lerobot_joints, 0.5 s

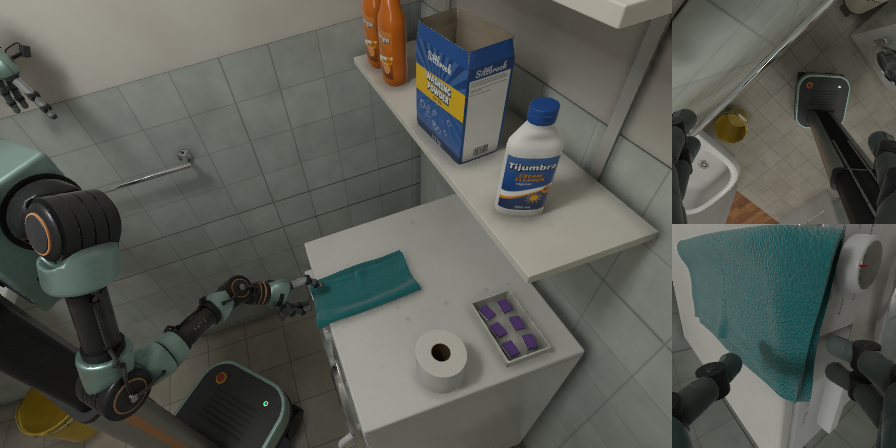R joints -32 2 106 -42 -42 -119, 362 -354 25, 59 -46 -66, -55 37 -75, 64, tips 0 -41 146, 12 40 146, -12 40 147. L joints 18 142 129 -37 77 -66, 313 327 547, 0 0 -100, 0 -100 0, 126, tips 0 75 145, 12 -74 147, -12 -74 147. Torso joints 884. Camera -61 -830 954, 54 42 -73, 47 -87 -16
{"right_j1.pos": -31.7, "right_j2.pos": 2.1, "right_j3.pos": 105.9, "right_j4.pos": -42.3, "right_j5.pos": -41.8, "right_j6.pos": -119.0, "right_grip.pos": 51, "right_thumb_x.pos": 0.0, "right_thumb_y.pos": -41.5, "right_thumb_z.pos": 145.8, "right_index_x.pos": 11.5, "right_index_y.pos": 39.8, "right_index_z.pos": 146.4, "right_middle_x.pos": -11.5, "right_middle_y.pos": 40.1, "right_middle_z.pos": 146.6, "left_j1.pos": 18.2, "left_j2.pos": 142.0, "left_j3.pos": 129.3, "left_j4.pos": -37.0, "left_j5.pos": 76.6, "left_j6.pos": -66.3, "left_grip.pos": 100, "left_thumb_x.pos": 0.0, "left_thumb_y.pos": 75.1, "left_thumb_z.pos": 145.4, "left_index_x.pos": 11.5, "left_index_y.pos": -74.1, "left_index_z.pos": 146.5, "left_middle_x.pos": -11.5, "left_middle_y.pos": -74.1, "left_middle_z.pos": 146.5, "t1.pos": 883.6}

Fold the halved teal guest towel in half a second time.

{"right_j1.pos": -32.6, "right_j2.pos": -1.1, "right_j3.pos": 94.4, "right_j4.pos": -80.8, "right_j5.pos": -28.2, "right_j6.pos": -84.9, "right_grip.pos": 51, "right_thumb_x.pos": 0.0, "right_thumb_y.pos": -41.7, "right_thumb_z.pos": 145.8, "right_index_x.pos": 11.5, "right_index_y.pos": 39.8, "right_index_z.pos": 146.3, "right_middle_x.pos": -11.5, "right_middle_y.pos": 40.7, "right_middle_z.pos": 146.2, "left_j1.pos": 18.2, "left_j2.pos": 141.9, "left_j3.pos": 129.3, "left_j4.pos": -37.0, "left_j5.pos": 76.6, "left_j6.pos": -66.3, "left_grip.pos": 100, "left_thumb_x.pos": 0.0, "left_thumb_y.pos": 75.1, "left_thumb_z.pos": 145.4, "left_index_x.pos": 11.5, "left_index_y.pos": -74.1, "left_index_z.pos": 146.5, "left_middle_x.pos": -11.5, "left_middle_y.pos": -74.1, "left_middle_z.pos": 146.5, "t1.pos": 883.6}
